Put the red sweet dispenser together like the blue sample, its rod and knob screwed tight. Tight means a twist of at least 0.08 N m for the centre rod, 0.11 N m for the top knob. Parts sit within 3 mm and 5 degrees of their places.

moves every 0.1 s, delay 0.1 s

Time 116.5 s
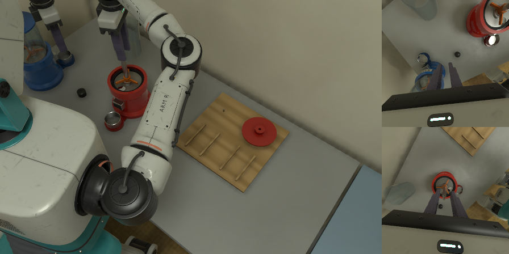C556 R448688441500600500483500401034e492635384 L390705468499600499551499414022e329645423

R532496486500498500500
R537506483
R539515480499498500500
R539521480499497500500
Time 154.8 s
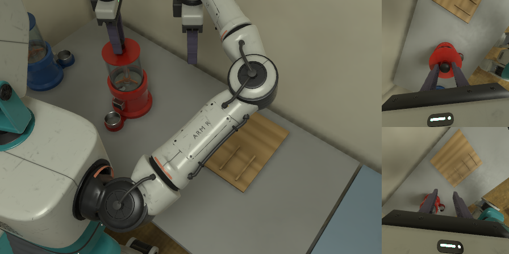C556 R498669420500600500500500400050e525619353 L446681443498600499507499400042e373621424

L501500500501448499500
L501500500501447500500
L500500500500447500500e500490496
L500500500500448500500
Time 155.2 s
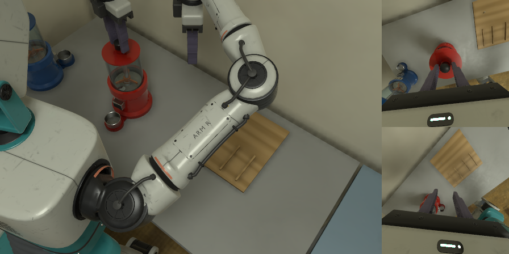C556 R498669420500600500500500400050e525619353 L445681444499600499577500436042e373619423

L500500500501448500500
L500500500501447500500
L500499500500447499500
L499499500500447500500
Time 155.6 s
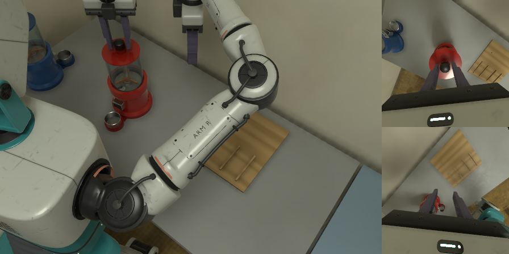C556 R498669420500600500500500400050e525619353 L444681444500600499599500511042e373615421

L500500500500448500500
L501500500500448500500e502489493
L500500500500459500500e502491494
L500499500500481500500
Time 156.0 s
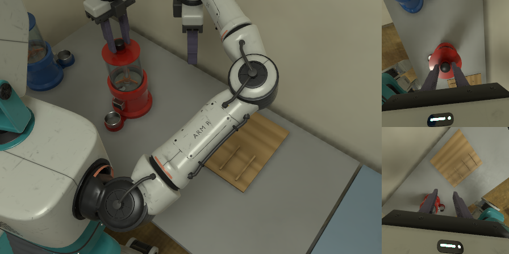C556 R498669420500600500500500400050e525619353 L443681444501600500561500579042e374611419

L500500500500496500500
hold
hold
L500500500500500500495
hold
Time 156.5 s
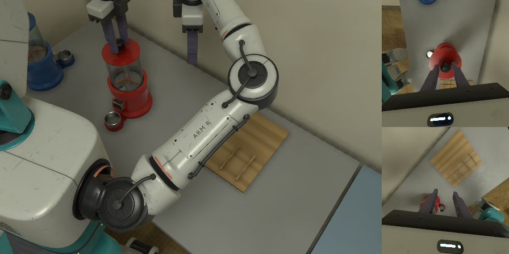C556 R498669420500600500500500400050e525619353 L443681444501600500547499588042e374610418

hold
L500500500500500500495
hold
L500500500500500500495
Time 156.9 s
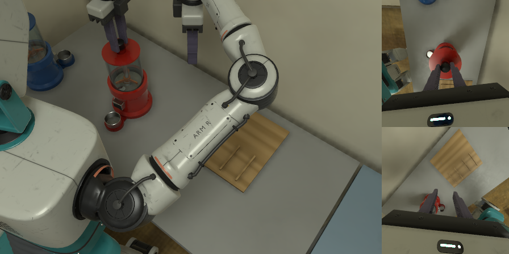C556 R498669420500600500500500400050e525619353 L443681444501600500547499588031e374610418

hold
L500500499500500500495
L500500499500512500500
L500500499500534500500
L500500499500548500500
L500500500500552500500
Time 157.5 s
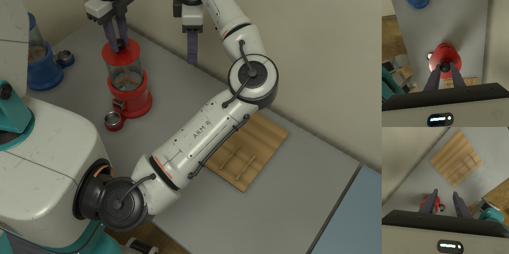C556 R498669420500600500500500400050e525619353 L444681444501600500566499575031e373611419

L500500500500553500500
L500500500500553500500
L500500500499553500500
L500500500499553500500
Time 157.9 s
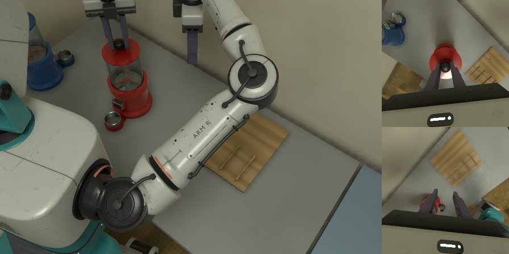C556 R498669420500600500500500400050e525619353 L444681444500600499600500504031e373615421

L500500500500553500500
L501500500500553500500e500504502
L501500500500553500500
L501500500500553500500
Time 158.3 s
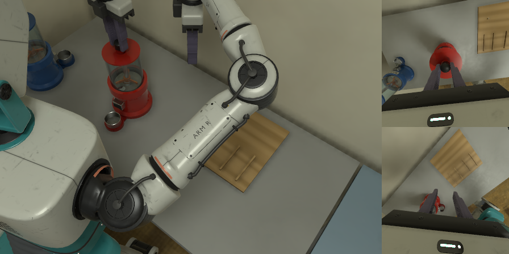C556 R498669420500600500500500400050e525619353 L445681444499600499572500430031e372619423

L501500500500553501500
L501500500500553500500
L502500500500553500500
L502501499500553500500
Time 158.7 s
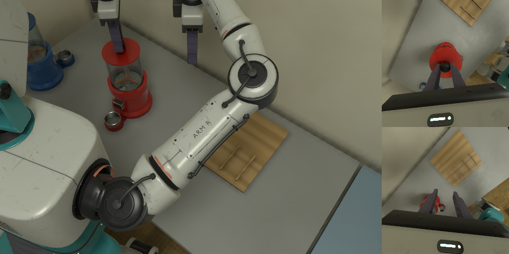C556 R498669420500600500500500400050e525619353 L445681443498600500499500400031e372622424

L502501499499553500500
L502501499499553500500
L501501499499553500500e501503500
L501500499499553500500
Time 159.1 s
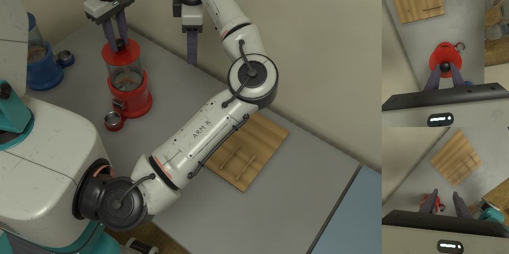C556 R498669420500600500500500400050e525619353 L445681442498600501427499432031e372625425

L501500498499553501500
L501500498500553501500
L501500498500553501500
L500501499499553501500
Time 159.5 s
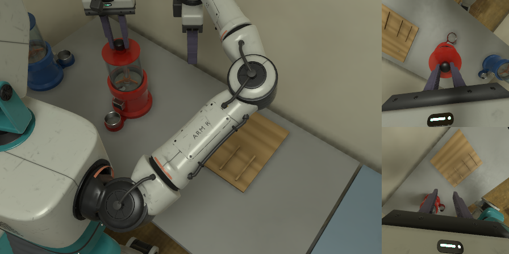C556 R498669420500600500500500400050e525620353 L444681442499600502400499506031e372627426

L500501499499553501500
L500501498500553501500
L500501499500541501500
L500501499500520501500
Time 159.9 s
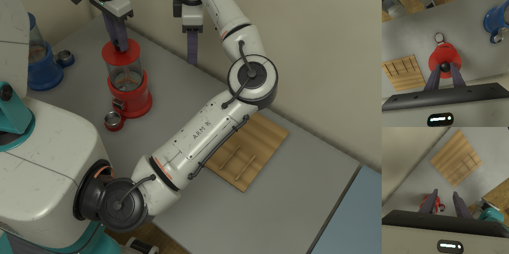C556 R498669420500600500500500400050e525620353 L443681442501600502435499576031e373629426

hold
hold
L500501499500500500515
L500501499500500500511
hold
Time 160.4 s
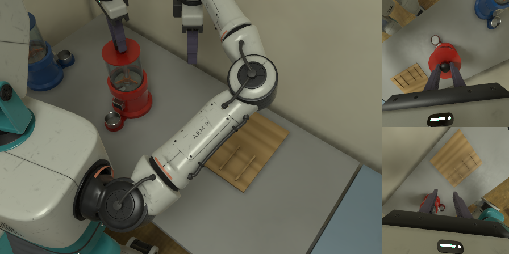C556 R498669420500600500500500400050e525620353 L443681443501600502450499586031e373630426

hold
L500500500500496500500
L499500501500477500500e499494499
L499499501500457500500
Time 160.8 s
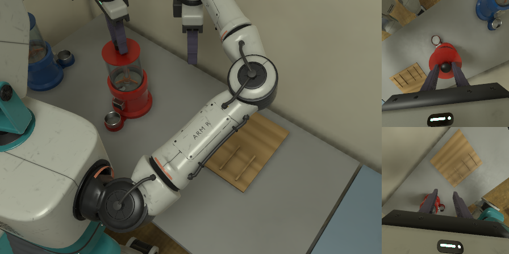C556 R498669420500600500500500400050e525620353 L443681442500600502444499583042e373630426

L500499500501449500500
L500500500501448500500
L500500500500447500500
L500500500500447499500
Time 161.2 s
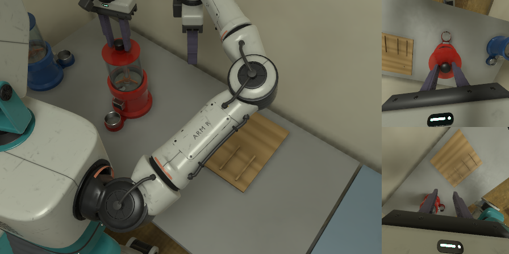C556 R498669420500600500500500400050e525619353 L444681442499600502402498521042e373627426

L500500500500448499500
L500500500500448500500
L500500500500447500500
L500500500500447500500e499492498
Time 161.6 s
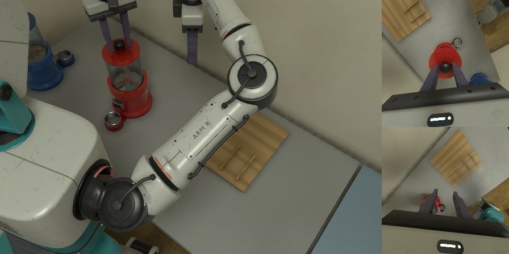C556 R498669420500600500500500400050e525619353 L445681442498600501417499444042e373625425

L499500500500447500500
L499499500501447500500
L500500500501448499500
L501500500500448499500
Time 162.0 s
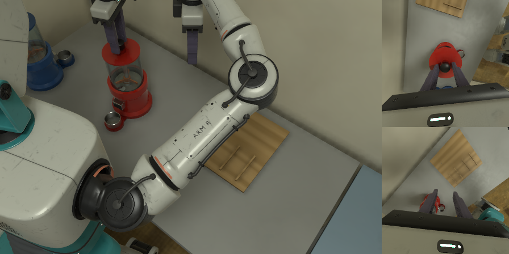C556 R498669420500600500500500400050e525619353 L446681443498600500484500401042e372622425

L500500500500447500500
L500500500500447500500
L500500500501448500500e500491496
L500500500501448500500e500490495
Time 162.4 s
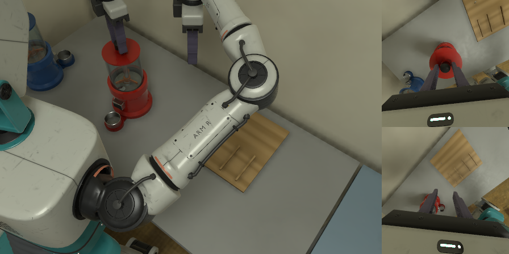C556 R498669420500600500500500400050e525619353 L445681444499600499560500420042e372620424

L500499500500447500500e500492496
L500500500500447499500e500493497
L500500501500448500500e500492496
L500500501500448500500
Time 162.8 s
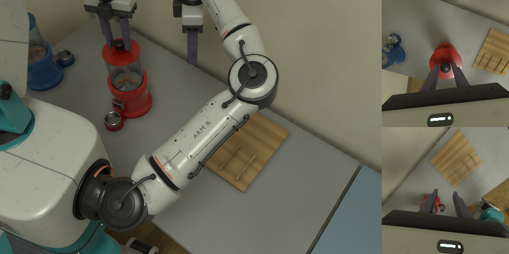C556 R498669420500600500500500400050e525619353 L444681444500600499599500488042e373616422

L500499500501447500500
L500500499500447500500
L500500500500448500500
L500500500500451500500
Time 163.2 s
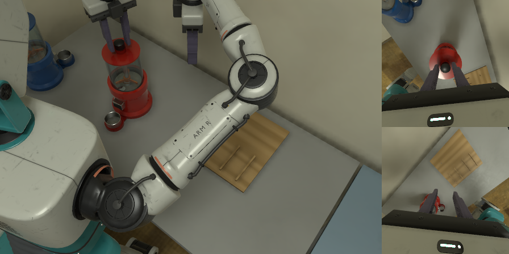C556 R498669420500600500500500400050e525619353 L443681444501600499578499563042e373613420

L500500499500470500500
L500500499500490500500
L500500500
hold
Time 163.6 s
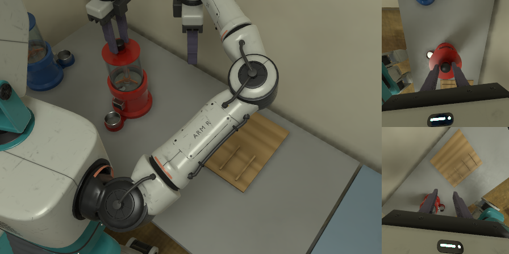C556 R498669420500600500500500400050e525619353 L443681444501600500549499587042e373611419

L500500500500500500495
hold
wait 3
L500500500500500500495
hold
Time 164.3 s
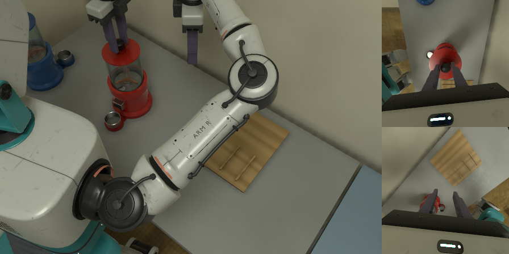C556 R498669420500600500500500400050e525619353 L443681444501600500549499587037e373611419

L500500500500500500495
hold
L500500500500500500495
L500500500500504500500
L500500500500523500500
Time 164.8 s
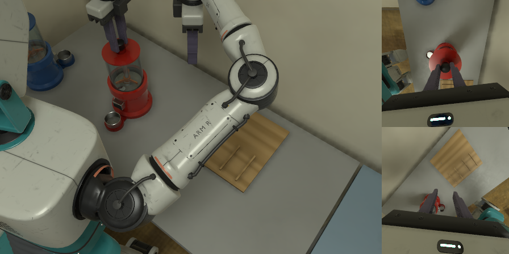C556 R498669420500600500500500400050e525619353 L443681444501600500550499587031e373611419

L500500500500542500500
L500500500500551500500
L500500500500553500500
L500500500500553500500
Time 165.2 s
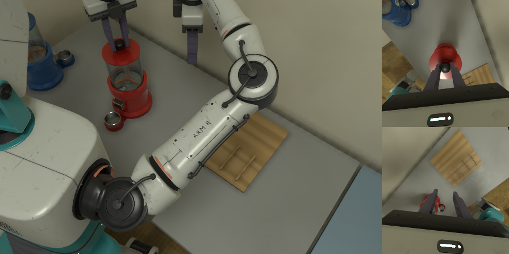C556 R498669420500600500500500400050e525619353 L444681444501600499592499540031e373614421

L500500500500552500500e500505502
L499500500500552500500
L499500500500553501500
L499500500500553501500
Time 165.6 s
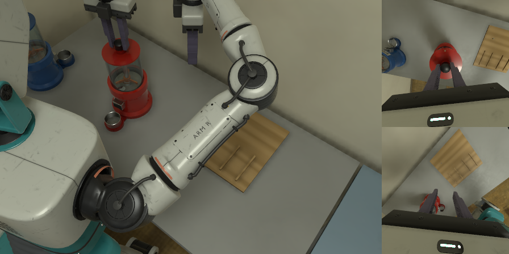C556 R498669420500600500500500400050e525619353 L445681444500600499593499462031e372617422

L499500500500553501500
L500500500500553501500
L500500500500552501500
L500500500500552501500
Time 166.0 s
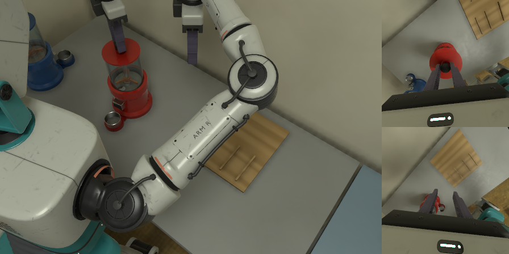C556 R498669420500600500500500400050e525619353 L446681443499600499536500407031e372621424

L500500500500553501500
L500500500500553501500e501503501
L500500500500553500500e500502501
L500500500500553500500
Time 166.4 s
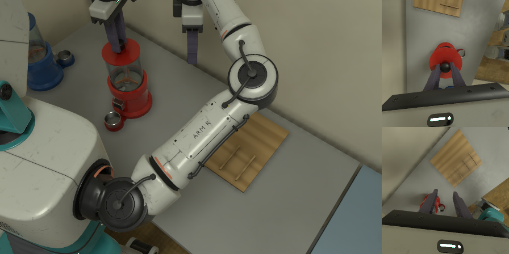C556 R498669420500600500500500400050e525619353 L446681442498600500458499409031e372623425

L500500500500553501500
L500500500500553501500
L500500500499552500500
L500500500499552501500
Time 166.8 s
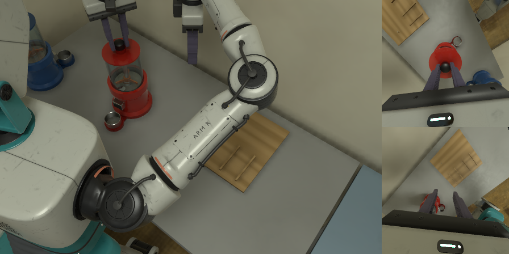C556 R498669420500600500500500400050e525619353 L445681442499600502405499468031e372625425

L501500499500553501500
L500500499500553501500
L500500500500553501500
L500500500500553501500e501501500
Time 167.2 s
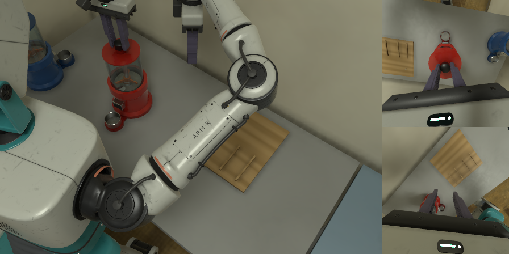C556 R498669420500600500500500400050e525619353 L444681442500600502411499546031e372628426

L500500500500549501500
L500500500500530501500
L500500500500510501500
hold
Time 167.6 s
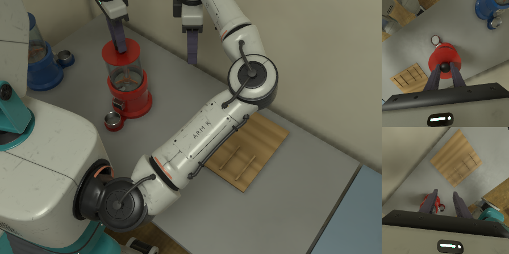C556 R498669420500600500500500400050e525619353 L443681442501600502450499587031e373629426

hold
L500500500500500500515
L500500500500500500511
hold
hold
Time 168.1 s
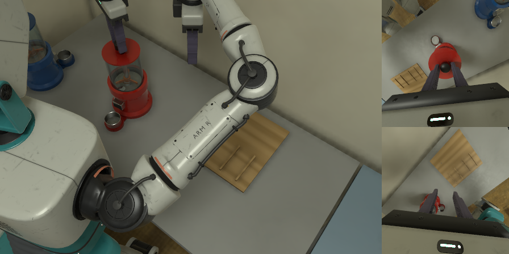C556 R498669420500600500500500400050e525619353 L443681442501600501450499587046e373629426

L499500500500488500500
L499501500500467500500
L500500500501452500500
L500499500501448500500
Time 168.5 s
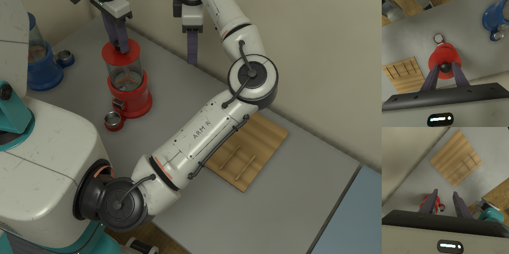C556 R498669420500600500500500400050e525619353 L443681442500600502425499566042e372629426

L500499499500448500500
L500500500500447500500
L501501500500447499500e500493498
L501500500500447499500
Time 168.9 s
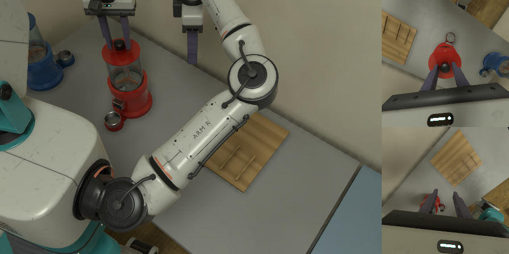C556 R498669420500600500500500400050e525619353 L444681442498600502400498491042e373627426

L499499500500447500500
L500500500500448500500
L500501500500448499500
L500500500500447500500
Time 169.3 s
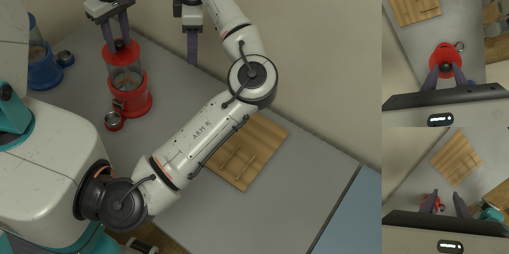C556 R498669420500600500500500400050e525619353 L445681442498600500437499422042e373625425

L500499501500447500500
L501499500501448500500
L500500500501448500500e499491497
L500500499500447500500e499490497
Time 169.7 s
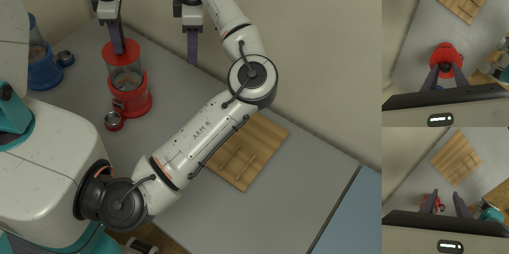C556 R498669420500600500500500400050e525619353 L446681443498600499513500401042e373623424

L500500499500447499500
L500501500501448500500
L499500501500448500500
L500500500500447500500
